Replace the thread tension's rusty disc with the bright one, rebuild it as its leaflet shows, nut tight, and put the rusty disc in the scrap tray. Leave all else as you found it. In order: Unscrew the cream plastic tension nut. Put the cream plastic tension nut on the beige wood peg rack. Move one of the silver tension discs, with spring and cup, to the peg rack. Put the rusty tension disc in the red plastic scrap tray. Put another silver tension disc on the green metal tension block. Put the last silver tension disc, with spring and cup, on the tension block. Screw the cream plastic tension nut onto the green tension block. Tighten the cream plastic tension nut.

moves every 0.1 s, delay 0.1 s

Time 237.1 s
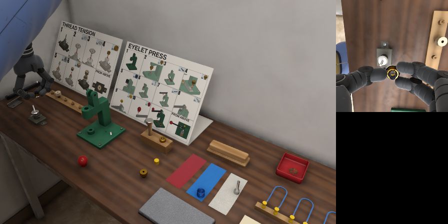C536 R363666505498600497562504579014t500480659i515517660m485517660e438526444

R492506489499498500500
R493507491499498500500
R495509493
R497509495500498501500
R498506497
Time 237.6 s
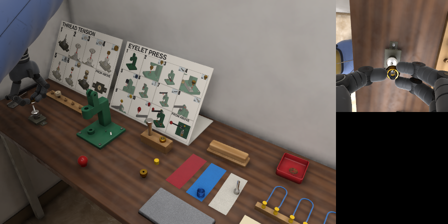C536 R360671501497600496559505581014t500480659i515517660m485517660e438528445

hold
hold
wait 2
R500500499
R499501498
R499502498
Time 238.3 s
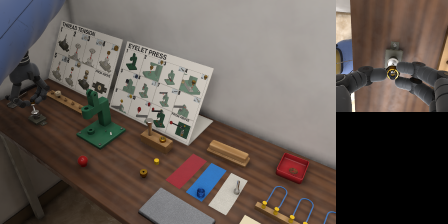C536 R360672500497600496558505581014t500480659i515517660m485517660e438530446

R499501499
hold
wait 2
R499500499
R499501500
R499501500
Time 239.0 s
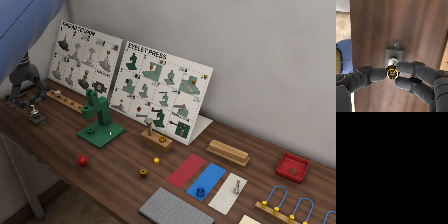C536 R360673500497600496558505581014t500480659i515517660m485517660e438530446

R500501499
R500501499
R499501500
R499499499
hold
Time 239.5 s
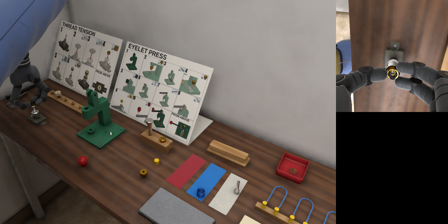C536 R360674500497600496558506581014t500480659i515517660m485517660e438531447

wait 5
R499499500
hold
R499501500
hold
R499502499
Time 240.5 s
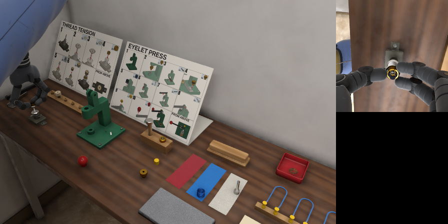C536 R360675500497600496558506581014t500480659i515517660m485517660e438531447

R499502499
R499503499
R499503500
hold
hold
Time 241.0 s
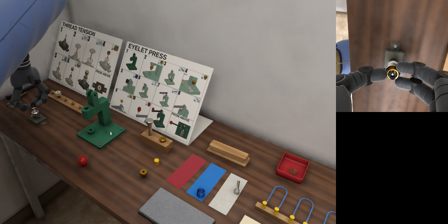C536 R360676500497600496558505581014t500480659i515517660m485517660e438533447

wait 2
R499501499
R499503499
R499505499
R500506499
R500505499
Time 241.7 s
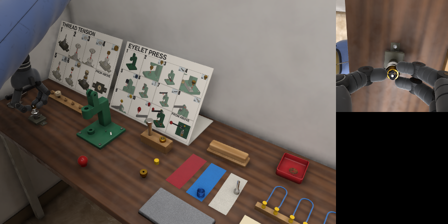C536 R360678500497600496558505581014t500480659i515517660m485517660e438534448

R499504500
R499503500
R499502499
R499501500
R499501500
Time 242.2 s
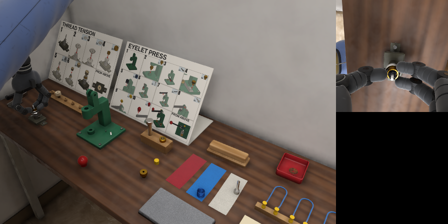C536 R360680500497600496558506581014t500480659i515517660m485517660e438535448

R499501500
R499501499
R499501499
hold
hold
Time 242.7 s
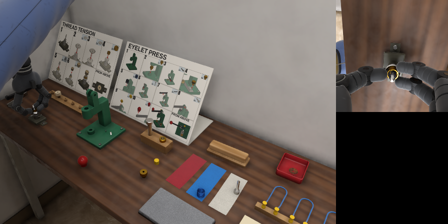C536 R360681500497600496558505581014t500480659i515517660m485517660e438536449

Rt500501499m500499499
R500500499t500501500i500499500m500499500
Rt500499500i500501500m500501500
Rt500497500i500503500m500503500
Rt500496500i500505500m500505500
Rt500494500i500507500m500507500
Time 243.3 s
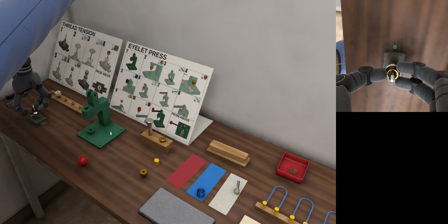C536 R360682500497600496558505581016t500479659i515517660m485517660e438536449

Ri500506500m500506500
hold
hold
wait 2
R500498500
R500496500
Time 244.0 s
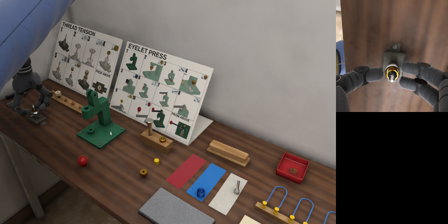C536 R360682500497600496558505581029t500473659i515525660m485525660e438536449

R499492499
R499488499
R499485499
R499483500500501499500
R500482501501502499500
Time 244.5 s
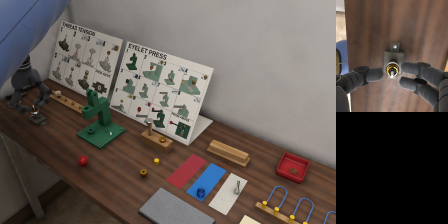C536 R360677500497600496558505581029t500473659i515525660m485525660e438533447

R501481503501503499500
R502481507501504499500
R503482512501505499500
R504485517501505499500
R505489519502505498500
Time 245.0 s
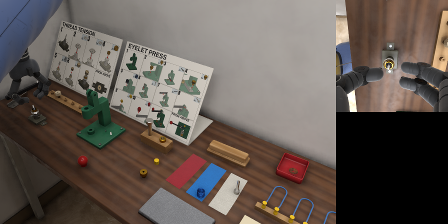C536 R361668504498600498563503578029t500473659i515525660m485525660e438528445

R504493518502505498500
R503495514501504499500
R502497507
hold
hold
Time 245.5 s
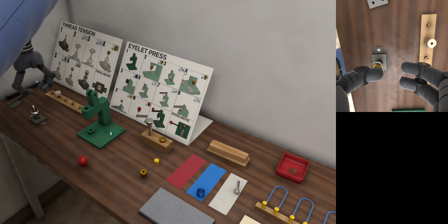C536 R363665512500600499568501573029t500473659i515525660m485525660e435527446

R499499499
R499499500t500496504i500504504m500504504
Rt500480516i500521515m500521515
Rt500459520i500545520m500545520
Rt500449514i500557513m500557513
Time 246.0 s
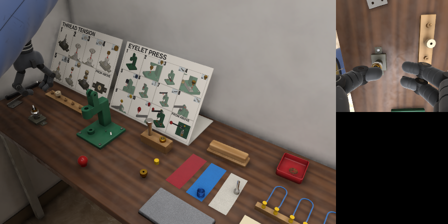C536 R363665512500600500568500573040t500468664i515530666m485530666e435527446

Rt500456503i500540504m500541504
Rt500474498
Rt500487497i500510498m500510498
Rt500495499
hold
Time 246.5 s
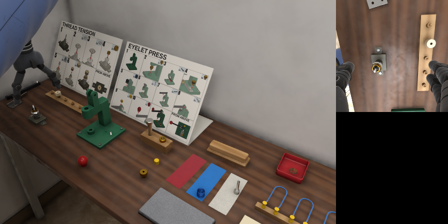C536 R363665512500600500568500573152t500410677i515586679m485586679e435527446

Rt500501500i500499500m500499500
R500498503t500511500i500489500m500489500
R502497508t500512500i500488500m500488500
R503497513500501500500t500511499i500489499m500489499
R503498516500502500500t500508499i500490499m500490499
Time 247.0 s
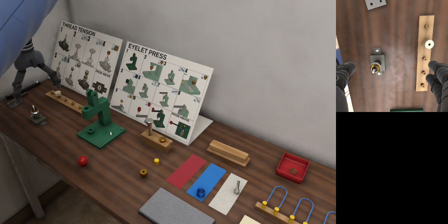C536 R364664514500600500568500573141t500417677i515581679m485581679e435527446

R503498519t500506500i500489500m500489500
R504498520501501500500t500506500i500488500m500488500
R505499520501502500500t500506500i500488500m500487500
R505502521t500507500i500488500m500488500
R505504522501502500500t500508500i500488500m500488500
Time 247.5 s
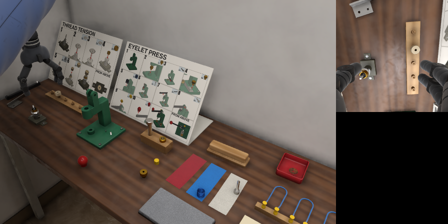C536 R366664524500600500571501571114t500428677i515564678m485564678e432529448

R505506522t500508500i500488500m500488500
R505508520500502500500t500509500i500488500m500488500
R504510519500502499500t500509500i500488500m500488500
R504512516501502499500t500510500i500488500m500488500
R502513512t500510500i500488500m500488500
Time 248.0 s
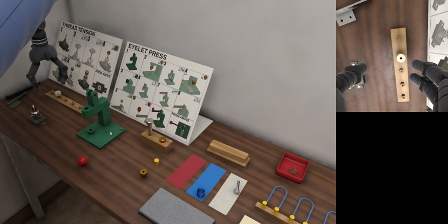C536 R369668535500600499573501569084t500440677i515547678m485547678e426535452

R503515508501501500500t500510500i500488500m500488500
R502515506501502500500t500512500i500488500m500488500
R501515504t500512500i500495500m500495500
R501514502t500512500i500495500m500495500
R501509500500501500500t500512500
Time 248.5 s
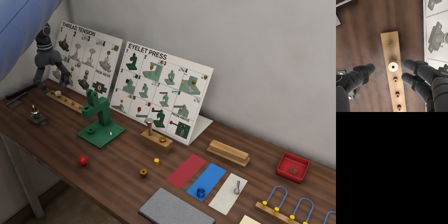C536 R370677541500600500575500567051t500457677i515530678m485530678e424542455

Rt500501500i500498500m500498500
Rt500504499i500495499m500495499
Rt500505500i500499500m500499500
Rt500507499i500497499m500497499
Rt500501500i500502500m500502500
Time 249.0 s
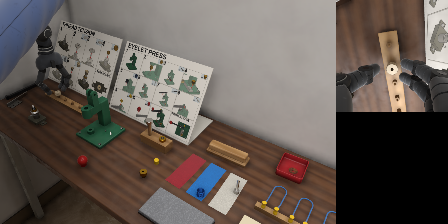C536 R371679541500600500575500566037t500467676i515526678m485526678e424544456

Rt500501500
Ri500502501m500502501
hold
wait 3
R501499498
R501501497
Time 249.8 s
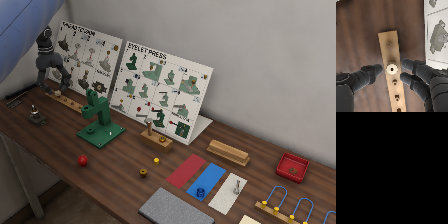C536 R371679541500600500575500566035t500470676i515528678m485528678e424544456

R501503496
R501504497
R500504498
R499504498
R499504498
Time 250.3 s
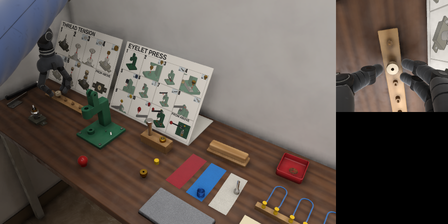C536 R371681540500600500575500566035t500470676i515528678m485528678e425544456

hold
R500500499
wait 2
R499499500t500505500i500494500m500495500
R498500500
Ri500494500m500495500
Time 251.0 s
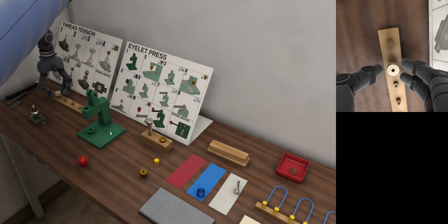C536 R371683540500600500575500566033t500471676i515527678m485527678e425545456

Rt500504500i500494500m500495500
Rt500504500i500494500m500495500
Rt500504500i500494500m500495500
Rt500504501i500494500m500494500
Rt500499500i500500499m500494500
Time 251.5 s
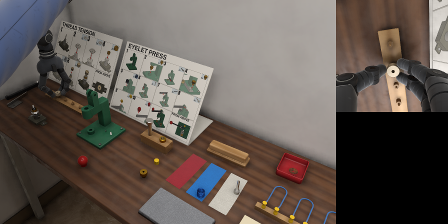C536 R371683540500600500575500566018t500478676i515519679m485519678e425546456

Rt500501500i500497499m500499500
Rt500504498i500495498m500498498
Rt500506498
Rt500505498
Ri500496499
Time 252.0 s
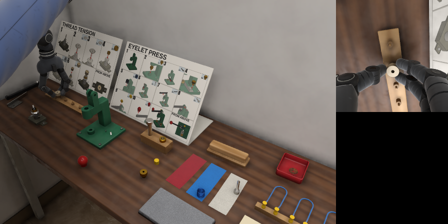C536 R371683540500600500575500566016t500479677i515517678m485517678e425546456

hold
hold
R501497499t500506498i500493498m500495499
R501496498t500507498
R500494498m500494498
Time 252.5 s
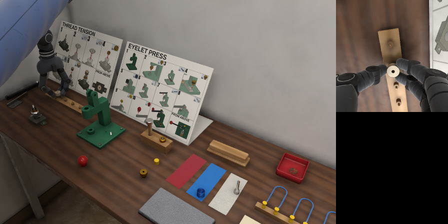C536 R371683540500600500575500566015t500479676i515517679m485517678e425546456

R499493499t500508497i500493497
R499492499t500508497i500491497m500494498
R500492499t500507498i500493498m500496499
R500491500t500506498i500494498
R500491500
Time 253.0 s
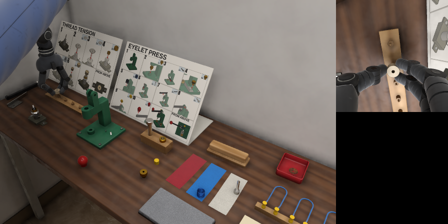C536 R371680540500600500575500566014t500480676i515517678m485516678e425544455

hold
R500497499
hold
hold
R500493498500499500500
R499487497501498500500
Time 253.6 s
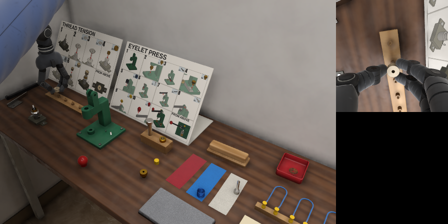C536 R371678540500600500575501566015t500480676i515517679m485517678e425542455

R498484495501497500500
R497485492500497500500
R497485489499497500500
R497485487500497500500
R496487484500496500500
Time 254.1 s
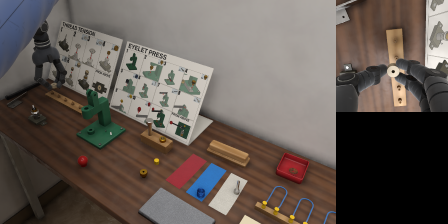C536 R370670536500600500572500570015t500480676i515517679m485517678e426536452

R496487482500496500500
R494488480499496500500
R493489479499496500500
R493491479500496500500
R494492478500496500500
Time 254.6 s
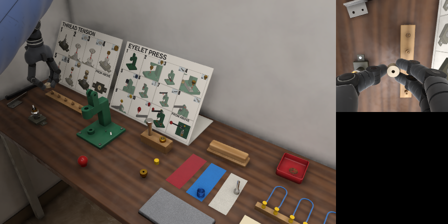C536 R367665527500600500566500575015t500480676i515517679m485517678e429529449

R493493477499496500500
R493494477499496500500
R494496477500496500500
R494497477500496500500
R493499477499496500500
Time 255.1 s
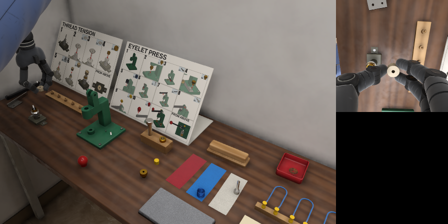C536 R364662515500600501560499580015t500480676i515517679m485517678e433524445

R493500478499496500500
R494502479499496500500
R494503481500496500500
R495505483500497500500
R496507486499497500500
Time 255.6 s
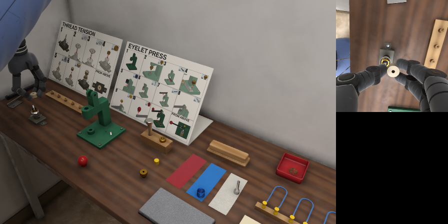C536 R361663504500600501554499584015t500480676i515517679m485517678e435522443

R497510490499497500500
R497510493
R498506496500499500500
hold
hold
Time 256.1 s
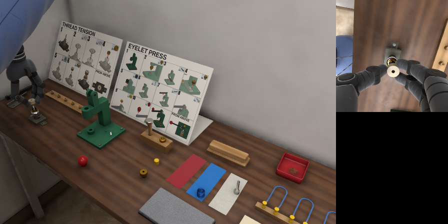C536 R360668500500600500551500586015t500480676i515517679m485517678e435524444

hold
R499500499
R499501498
hold
R500500498
R500500499
hold
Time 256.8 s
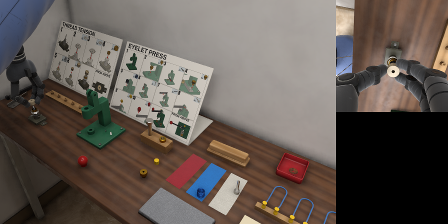C536 R360668500500600500551500586015t500480676i515517679m485517678e435524444

hold
R499499499
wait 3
R499500499
R499501500
R500502500
hold
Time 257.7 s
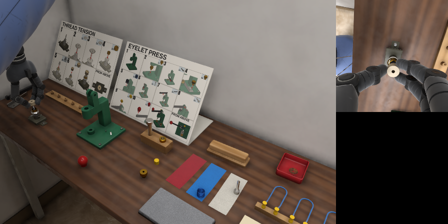C536 R360669500500600500551500586015t500480676i515517679m485517678e435524444

R500501499
R499501499
R499501499
hold
R500500499
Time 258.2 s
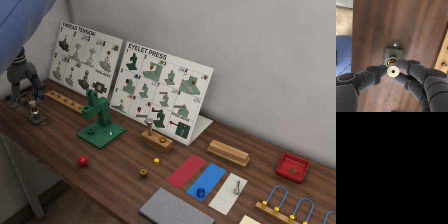C536 R360670500500600500551500586014t500480676i515517679m485516678e435525445

hold
R500500499
R500498499t500507497i500492497
Rt500508497
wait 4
R500499499500511500500t500510496i500491496m500494498
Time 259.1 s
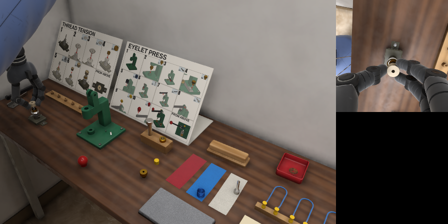C536 R360671500500600500551500586014t500480676i515517679m485516678e435525445

R499500499500525500500t500511496i500490496
R499499499500538500500m500493498
R499499500501546500500
R499499500501550500500
R499499500500551500500
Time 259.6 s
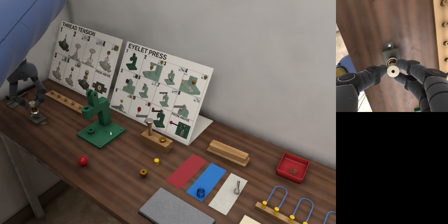C536 R360671500500600500587500550014t500480676i515517678m485516678e440532446

R499499500500551500500
R500499500500551500500
R500500500500551500500
R500500500500551500500e508519503
R500500500500551500500
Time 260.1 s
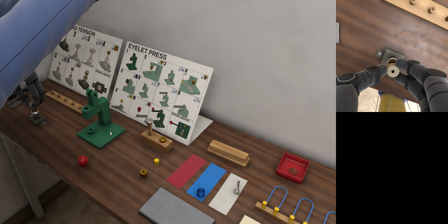C536 R360671501499600500591501460013t500480676i515516678m485516678e446544448

R500499500500551500500
R501499499500551500500
R501499500500551499500
R501500499500551499500
R501500499500551500500
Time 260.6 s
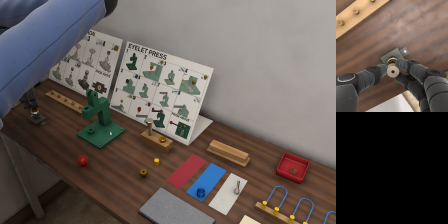C536 R360671501500600501521501402013t500480676i515516678m485516678e450554449

R501500499500550500500e506516500
R501499499500549500500
R500500498500547499500e502507501
R501500498500546500500e499494500
R500500498500546500500
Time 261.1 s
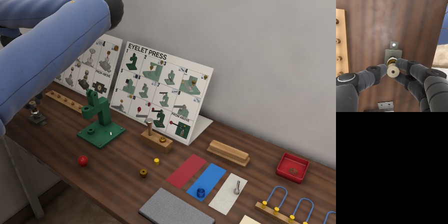C536 R361671500500600501436501424013t500480676i515516678m485516678e453561450

R500500498500547500500
R500500498500547500500e500499500
R500500498500546500500e497490499
R499499498500545500500
R499499498500544500500
